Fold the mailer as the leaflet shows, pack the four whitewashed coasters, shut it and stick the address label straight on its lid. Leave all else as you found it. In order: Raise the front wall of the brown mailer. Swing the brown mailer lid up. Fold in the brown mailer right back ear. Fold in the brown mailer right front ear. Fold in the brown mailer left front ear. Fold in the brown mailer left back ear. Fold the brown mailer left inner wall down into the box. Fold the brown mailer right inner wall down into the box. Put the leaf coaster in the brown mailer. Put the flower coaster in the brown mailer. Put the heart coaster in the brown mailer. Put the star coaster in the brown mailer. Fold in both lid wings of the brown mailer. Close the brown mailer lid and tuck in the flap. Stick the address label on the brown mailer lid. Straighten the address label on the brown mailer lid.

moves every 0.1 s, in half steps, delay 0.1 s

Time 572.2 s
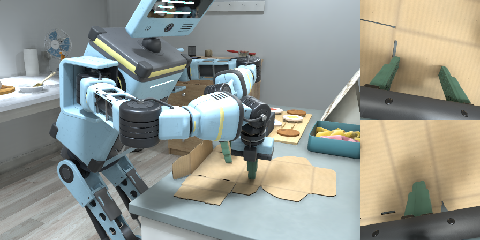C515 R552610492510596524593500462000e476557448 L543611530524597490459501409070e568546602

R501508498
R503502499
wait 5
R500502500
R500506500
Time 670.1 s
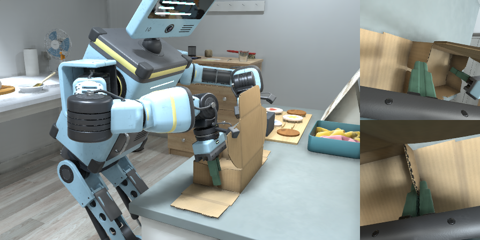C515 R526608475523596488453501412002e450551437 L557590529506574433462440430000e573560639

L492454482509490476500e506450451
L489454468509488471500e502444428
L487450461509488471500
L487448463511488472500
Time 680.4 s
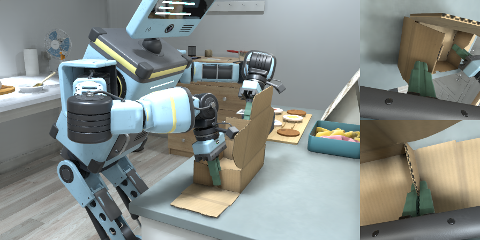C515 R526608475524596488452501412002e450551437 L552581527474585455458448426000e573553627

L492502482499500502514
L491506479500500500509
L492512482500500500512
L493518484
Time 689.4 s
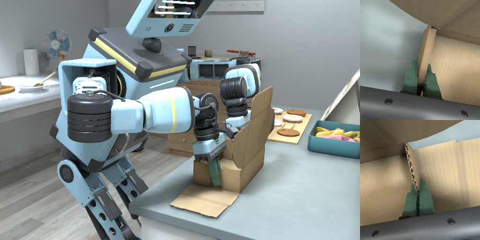C515 R526608475523596488452500412002e450551437 L552605523523596487450500413010e568546602

L499510497497502497500
hold
hold
L499510497500502500490
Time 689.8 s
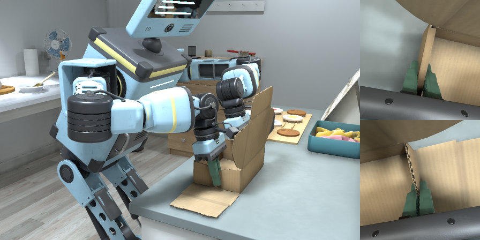C515 R526608475523596488452500412002e450551437 L552605523525596486450500413009e568546602

hold
hold
hold
hold
hold
R501502498500500500500
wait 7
R501500498500500500524
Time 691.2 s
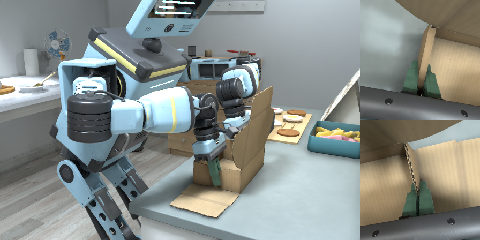C515 R526608475523596488452500412002e450551437 L552605523525596486450501413009e568546602

hold
hold
hold
hold
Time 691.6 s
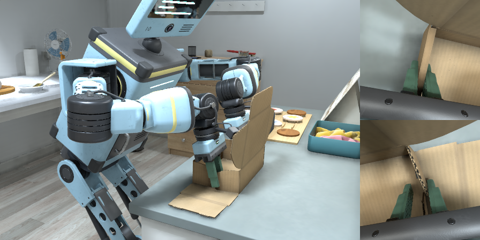C515 R526608475523596488452500412026e450551437 L552605522525596486450500414009e568546602

R500502500
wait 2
R500496500500500500508
R489472500502500501500
R480446501502502501500
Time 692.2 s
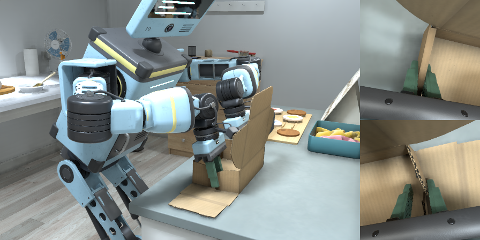C515 R526607475523597488452500412034e449550437 L552605522525596486450500414009e568546602

R478434500506502500500
R483434495513500499488
R484444481520500497500
R481460467526500495477
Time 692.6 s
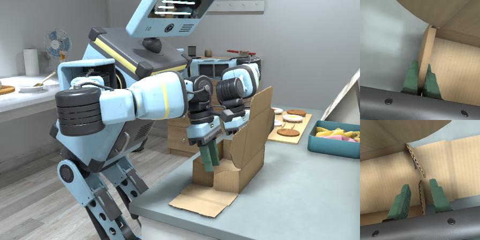C515 R521592474524597495452507413026e441546436 L552605522525596486450500414009e568546602

R480480453531498493500
R480494447533498493490
R481504450530498495500
R484508457526498495500
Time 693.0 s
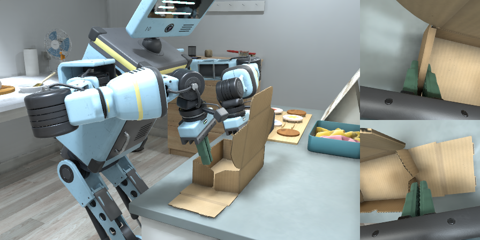C515 R517588464528594517453529416000e425549436 L552605522525596486450500414009e568546602

R492506476517498496500
hold
R500502500
hold
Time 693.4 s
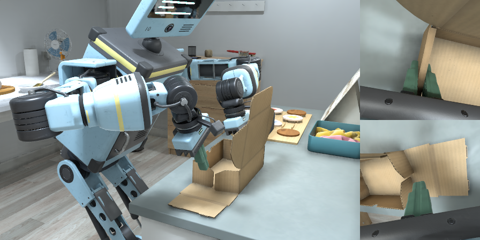C515 R515589460531591527455539419000e422550436 L552605522525596486450500414009e568546602

hold
hold
R508514501513500494500
R517528505524500488500
R520534504527500487500
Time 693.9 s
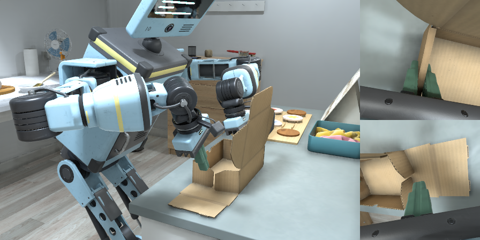C515 R516591460533589532456545422000e421551437 L552605522525596486450500414009e568546602

R521532506527498487500
R524532509527500487500
R528534515525500486500e509510499
R529534518522500487500
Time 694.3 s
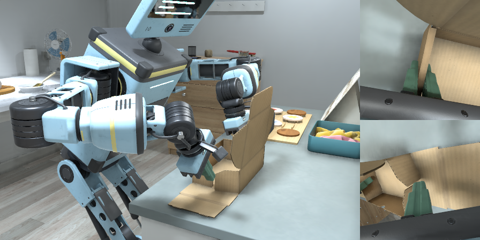C515 R521599462541577549462563433000e421554437 L552605522525596486450500414009e568546602

R531532519521500489500
R526524521
R519512522501502496500
R513506528493506497500
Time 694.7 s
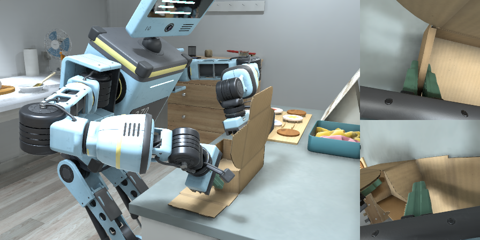C515 R527604467546568558466573441000e425557436 L552605522525596486450500414009e568546602

R512504530488510498500
R513500528484510496500
R513500522485510494500
R517500522488512491500
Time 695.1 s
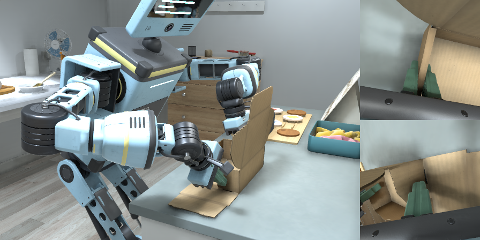C515 R529605473551571548464568436000e425556436 L552605522525596486450500414009e568546602

R522502521492512488500
R525502518494512489500
R528502515494514487500
R531500510494514487500
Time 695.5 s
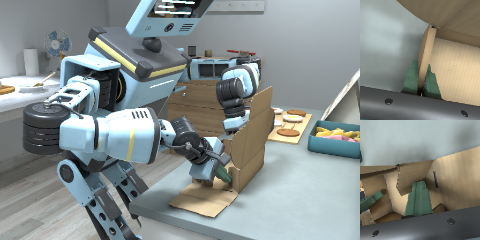C515 R534605477561570538464567435000e427557436 L552605522525596486450500414009e568546602

R528498505494510489500e518496498
R523498502497506492500
R517498500498504495500
hold
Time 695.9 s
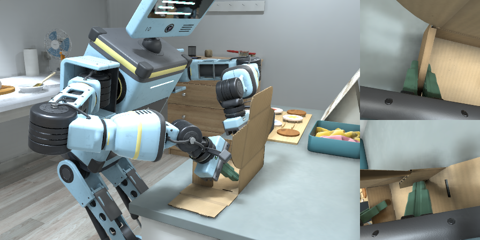C515 R540605478568566531464567435000e430557436 L552605522525596486450500414009e568546602

hold
hold
R488504498502496505500
R472506495505490510500
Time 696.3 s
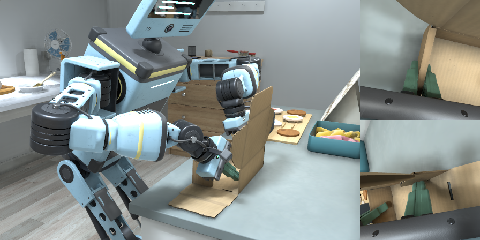C515 R540605479568566531464567435000e430557436 L552605522525596486450500414009e568546602

R466504489506488513500
R468502483508486514500
R471500480509486514500
R475500477509486514500
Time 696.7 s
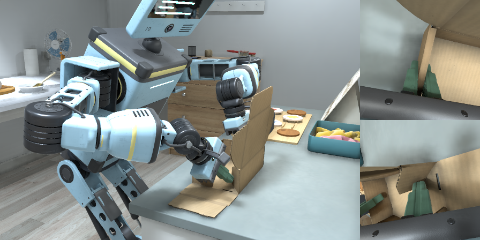C515 R533605476558570540464567435000e426556436 L552605522525596486450500414009e568546602

R480500475513486511500
R482500469514486508500
R475496465510488508500
R467490459500490511500
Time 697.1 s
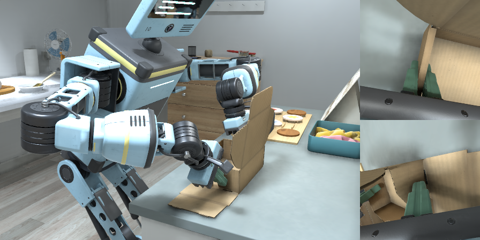C515 R528605470548570552465570438000e424556436 L552605522525596486450500414009e568546602

R456486448493494512500
R449484439493494512500
R449486437493494512500
R454490441490494513500
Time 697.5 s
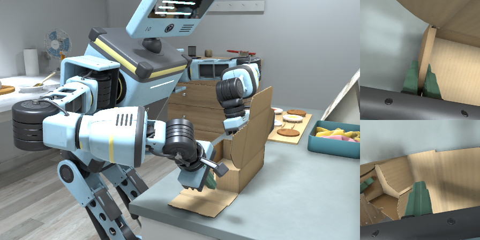C515 R518602458539576552463565433000e419554437 L552605522525596486450500414009e568546602

R458496443490496513500
R458504443493496512500
R460510444494496510500
R466510448492496510500e498492499
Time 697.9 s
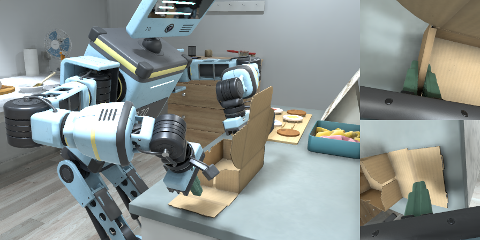C515 R508601446530582548460557428000e416553437 L552605522525596486450500414009e568546602

R483506467495498507500
R495502490
hold
hold
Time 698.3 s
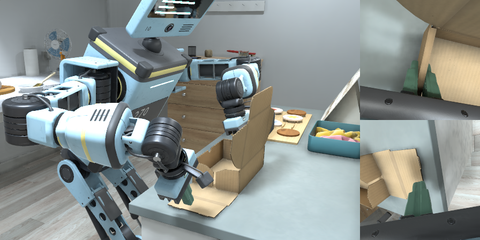C515 R505602440526584547459554426000e416552437 L552605522525596486450500414009e568546602

R512480513491504495500
R524460527485510488500
R528452532482514485500
R526452534482514485500
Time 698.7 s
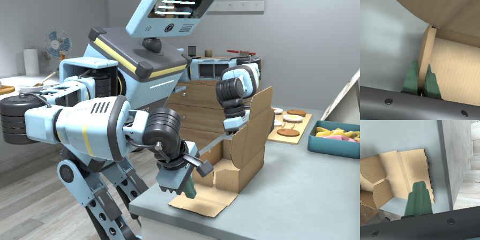C515 R508597444533586539458550425000e413551438 L552605522525596486450500414009e568546602

R525452535482512485500
R527454536482512485500
R534460533482512485500
R542466531481512484500
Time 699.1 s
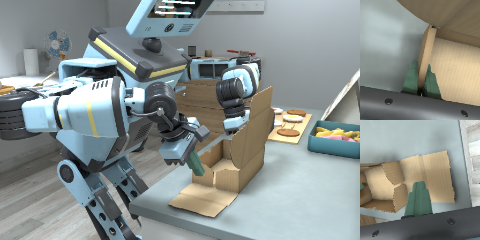C515 R513586452547586523456544422000e412550439 L552605522525596486450500414009e568546602

R546468531479512483500
R546468531478512481500
R546468531478510481500
R546470531481510484500e542488491
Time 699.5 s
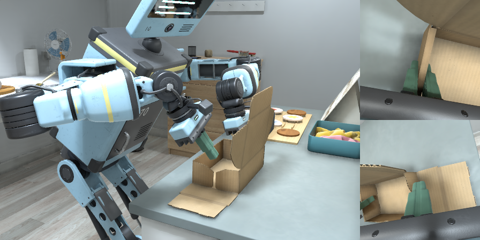C515 R523579459559581504454537419000e418549437 L552605522525596486450500414009e568546602

R543478517487506490500e543486493
R539488500
R542500480
R549506468
